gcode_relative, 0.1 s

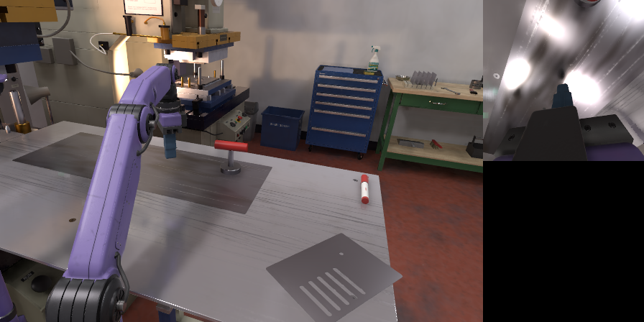R 346 507 47, 0 -1 -100, -5 -100 1, 0. Camera 154 -293 408, 42 80 -42, 90 -44 4

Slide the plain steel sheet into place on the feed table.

G91 G1 X-2.4 Y6.7 Z-3.9 A0.0 B0.0 C0.0 S0.1
